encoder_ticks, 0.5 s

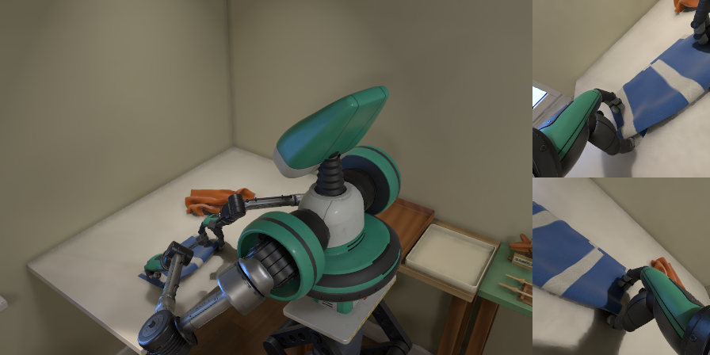R joints 44 31 -59 100 17 -74 58, 526 -78 16, 1 0 -100, 100 0 1, 60, tips 15 10 125, 24 85 125, 6 85 125, -10 40 66, -21 39 59. L joints 44 49 -63 108 21 -61 59, 518 157 18, 8 -1 -100, -99 6 -8, 60, tips 15 -9 124, 23 -84 126, 7 -85 125, -10 -40 66, -21 -39 60. Torso joints 275. Base. Camera -424 848 1072, 52 -68 -51, -79 -61 0
2548,2400,1373,3186,2239,1210,2707,60,15,10,125,24,85,125,6,85,125,-10,40,66,-21,39,59,2552,2603,1335,3278,2291,1353,2717,60,15,-9,124,23,-84,126,7,-85,125,-10,-40,66,-21,-39,60,275,0,0,2048

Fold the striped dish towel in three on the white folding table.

2553,2393,1375,3165,2247,1218,2698,75,15,4,124,24,93,125,6,95,126,-10,40,66,-21,39,60,2552,2601,1334,3275,2288,1356,2718,59,16,-10,125,23,-84,126,7,-85,125,-10,-41,65,-21,-39,60,275,0,0,2048
